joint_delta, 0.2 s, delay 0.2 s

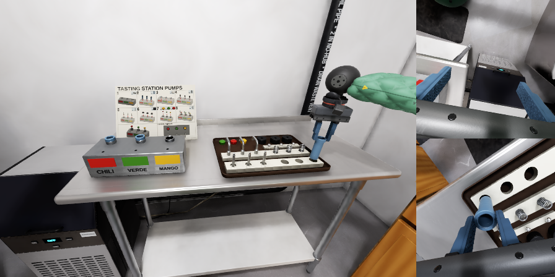R joints 124 74 -111 110 -78 98 -127, 656 -501 1062, 0 0 -100, 31 95 0, 34. L joints 18 113 6 121 122 -98 31, 485 513 1201, 0 0 -100, 0 100 0, 110. Torso joints 555. Base. Head -6 27. Camera 149 -10 1344, 88 -9 -46, -10 -99 0

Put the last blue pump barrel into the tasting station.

R508474514497521512524466 L499500500500500500500500 B500500500 E501500
